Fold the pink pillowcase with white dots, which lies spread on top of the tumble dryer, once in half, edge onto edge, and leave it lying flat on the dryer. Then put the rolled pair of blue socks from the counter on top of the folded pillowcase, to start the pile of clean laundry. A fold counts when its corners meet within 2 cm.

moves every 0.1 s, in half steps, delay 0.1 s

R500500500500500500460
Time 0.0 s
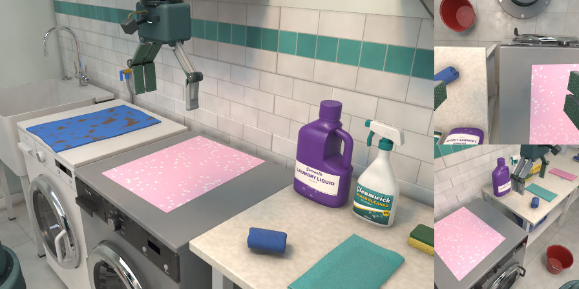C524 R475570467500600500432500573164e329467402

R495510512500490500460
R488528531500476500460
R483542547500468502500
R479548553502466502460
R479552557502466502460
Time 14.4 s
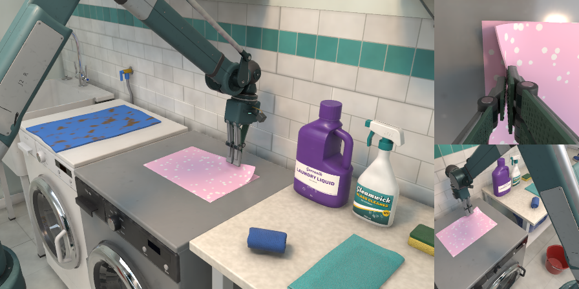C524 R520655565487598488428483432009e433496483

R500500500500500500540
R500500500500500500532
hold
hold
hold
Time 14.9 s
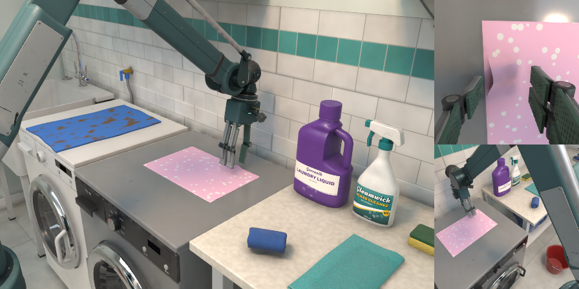C524 R520655565487598488428483432070e433496483

hold
R491470477502496500524
R481440451502490498500
R476434427504488498500
R477450417504488498500
R480454403502488498500
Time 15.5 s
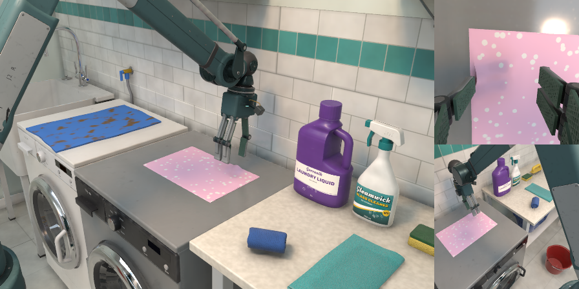C524 R516644553490599490433485427094e423484469

R484460403502488498500
R490466398500488500500
R492470396500490500500
R498474398500490498500
R500474396500488498500
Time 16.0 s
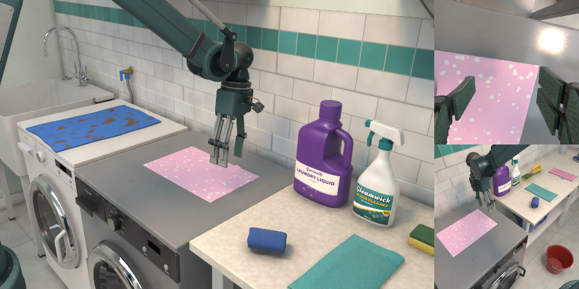C524 R512634525492599493442490419094e410473450

R504476396500488498500
R508478393500488498500
R510482393500488498500
R514484393498488498500
R518484395498488496500
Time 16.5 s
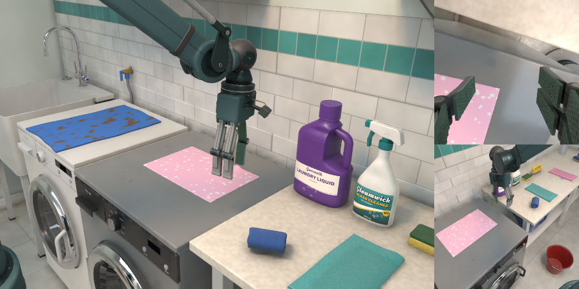C524 R514627496495600496451494413094e400467436

R522486395500488496500
R524490394500490498500
R528492396498490498500
R532494398498488496500
R534498398498488496500
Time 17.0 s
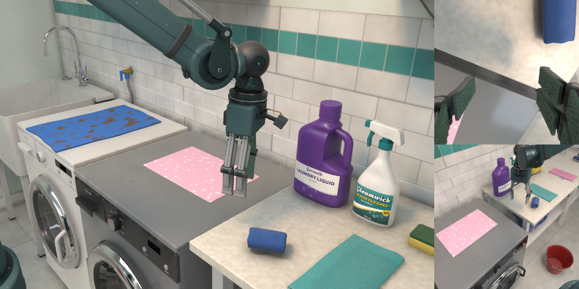C524 R521624466497600499461497408094e395465427

R538506402498488496500
R541512407498488496500
R540518424498490496500
R535520444498490498500
R522514471498494498500
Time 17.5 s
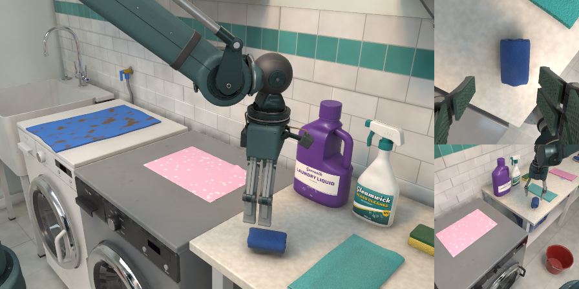C524 R531627442499600501472501404094e401467423

R510506491
hold
hold
hold
R500500500
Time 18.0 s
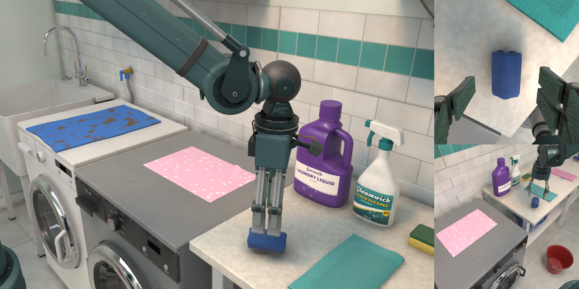C524 R533628440500600500474500404094e402467423

R500516500
R500546502
R500564504
R498564502
R500556500
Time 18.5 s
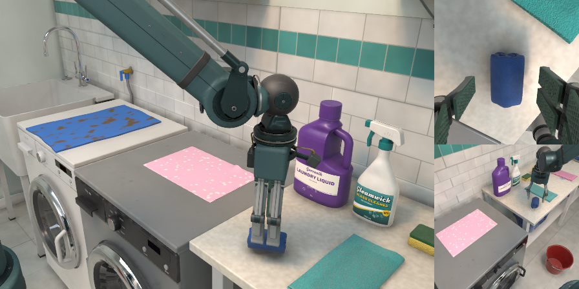C524 R532639440500600500473500404094e410469424

R500546500
R500528500
R500510500
hold
hold
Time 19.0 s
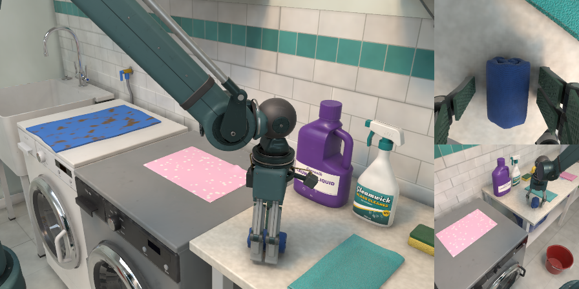C524 R533647440500600500473500404094e416471425

R500500500500500500460
R500500500500500500460
R500500500500500500460
hold
R500500500500500500460
R500500500500500500490
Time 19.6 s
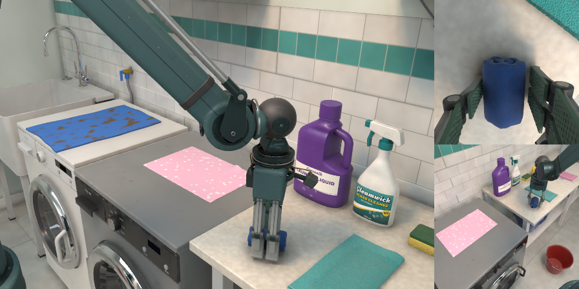C524 R533647440500600500473500404064e416471425

R500500500500500500490
R500502500500500500490
R500502500500500500490
R500502500500500500490
R500500500500500500490
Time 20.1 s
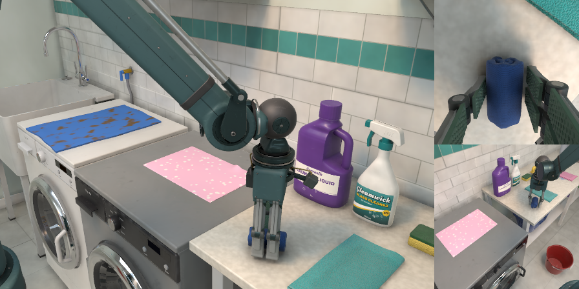C524 R532647440500600500473500404057e416471425

R500500500500500500490
R500500500500500500490
R500500500500500500490
R500500500500500500490
R500500500500500500490
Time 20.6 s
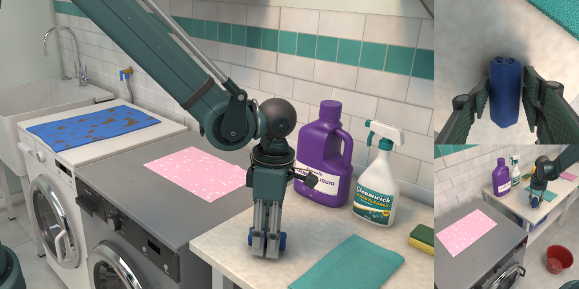C524 R532647440500600500474500404048e416471425

R500482502500500500490
R498446504500500500490
R489420519500500500490
R480416539500500500490
R474430562500500498490
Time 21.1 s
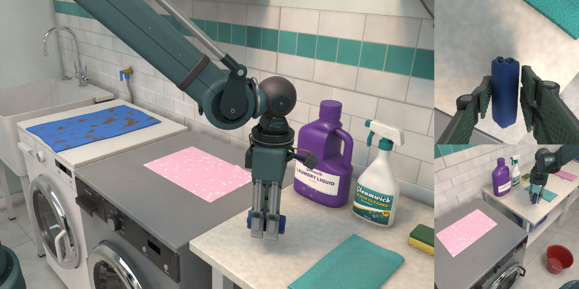C524 R530632445499600500473500404042e404467424

R469448580500500498490
R466466594500500500490
R464478598
R464486600
R466490602
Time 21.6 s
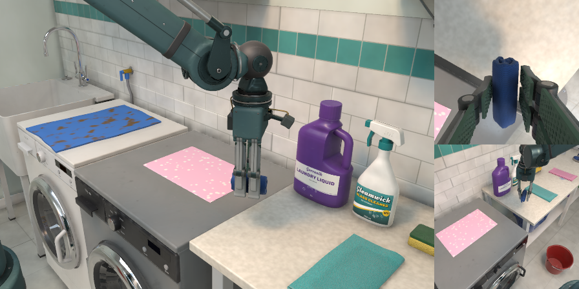C524 R521623470501600497473498404040e393465428

R466494602
R464498602
R466500602
R468502604
R466504604
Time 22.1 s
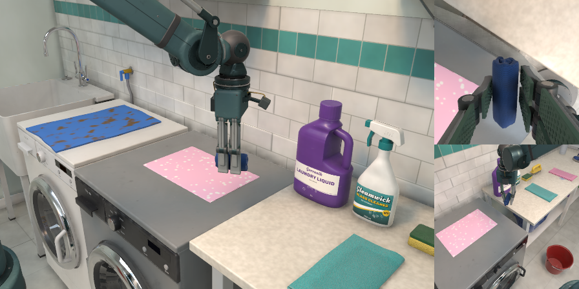C524 R511622498501600498473498404040e392465433

R466508604
R466510602
R468512602
R468514602
R468520602
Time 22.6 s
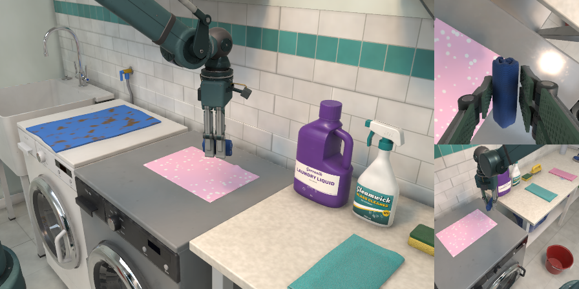C524 R502624526501600498473498404040e396468443

R468524600
R468528598
R470536596
R471546594
R475560584
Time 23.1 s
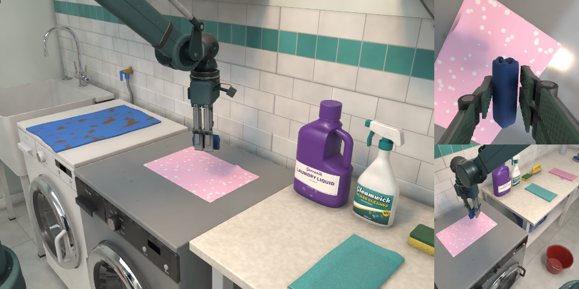C524 R493634553501600498473498404040e402473458

R478576569
R483584551
R490582531
R497572514
R498556506
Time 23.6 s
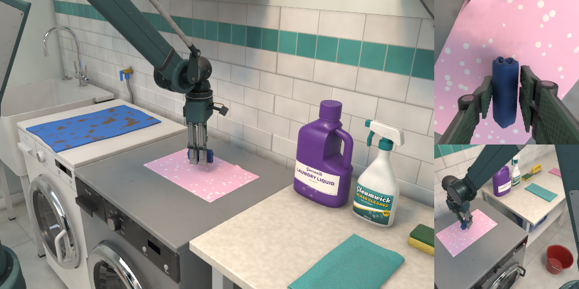C524 R489655565500600499473500404040e411481473

R498536502
hold
hold
hold
R500502500
hold
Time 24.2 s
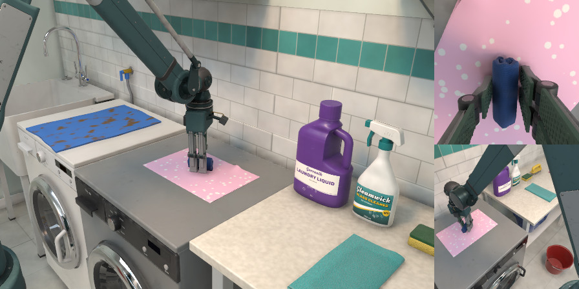C524 R489660565500600500473500404040e413483476

R500502500500500500540
R500502500500500500540
R500502500500500500540
R500502500500500500540
R500502500500500500540
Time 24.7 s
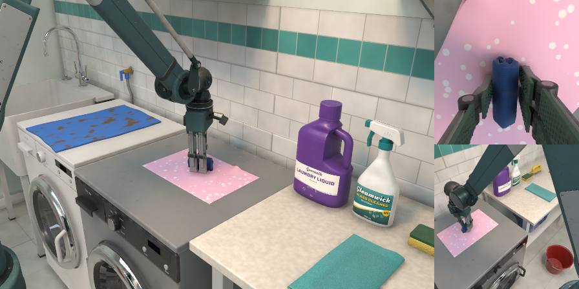C524 R489660565500600500473500404040e413483476

R500500500500500500540
R500498500500500500533
hold
R500498500
R500474496
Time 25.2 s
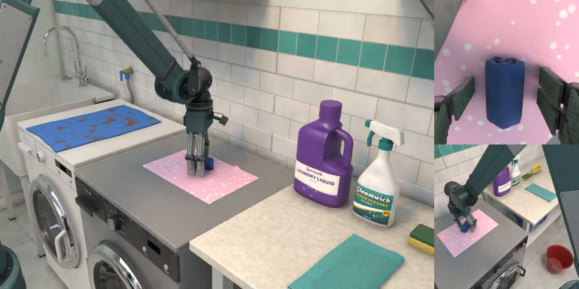C524 R489660565500600500473500404095e413483476

R500442492
R497420478
R496414464
R495416444
R494428428
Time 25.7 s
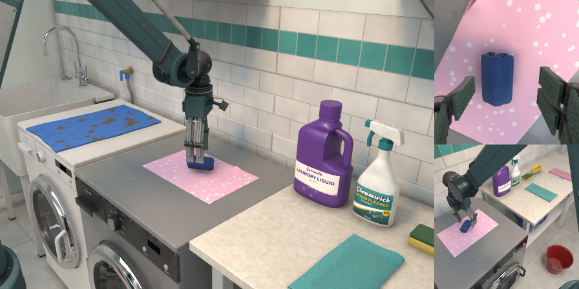C524 R488641559500600500473500404095e403474461

R493444414
R491458408
R491470412
R493480422
R497492450
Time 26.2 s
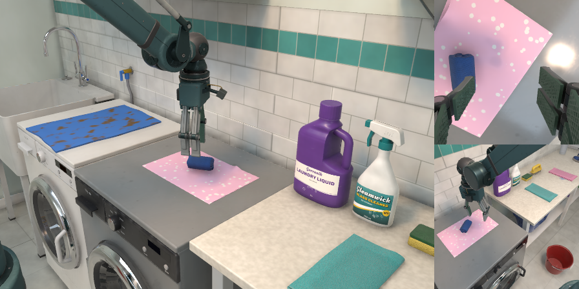C524 R486628536500600501473501404095e390466443

R499498482
hold
R500500500
hold
hold
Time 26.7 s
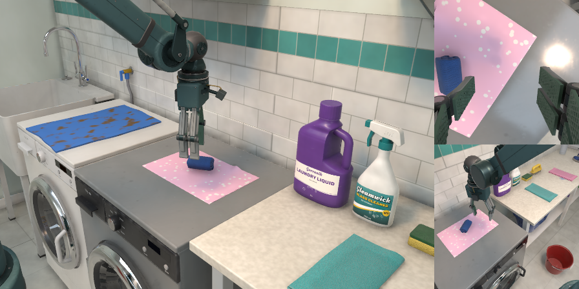C524 R486627532500600500473500404095e390466441

hold
hold
hold
hold
hold
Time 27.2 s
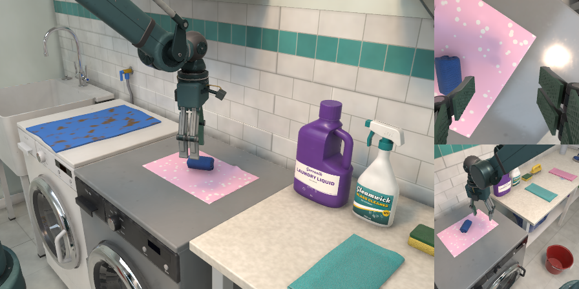C524 R486627532500600500473500404095e390466442

hold
hold
hold
hold
hold
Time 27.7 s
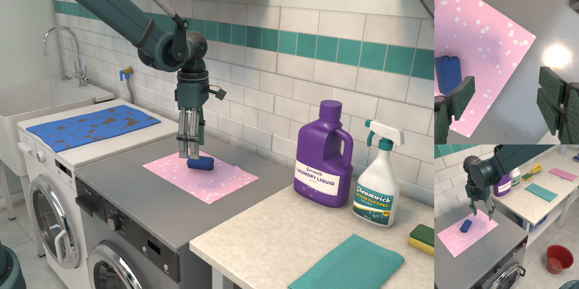C524 R486627532500600500473500404095e390466442

done
